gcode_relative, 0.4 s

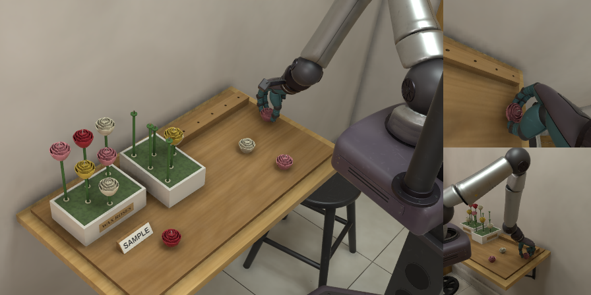R 509 -2 817, 0 0 -100, 98 -18 0, 35, tips 15 22 124, 24 72 125, 6 72 125, -10 40 64, -21 39 57. Base. Camera -476 985 1848, 58 -49 -65, -59 -80 7

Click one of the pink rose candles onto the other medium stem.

G91 G1 X-0.9 Y30.1 Z42.0 A0.0 B0.1 C-4.9 S20.1
M100 (index) 0.0 -3.0 -0.6
M100 (middle) 0.0 -1.4 -0.1
M100 (ring) 0.2 -0.2 -4.4
M100 (little) 0.3 0.0 -2.7
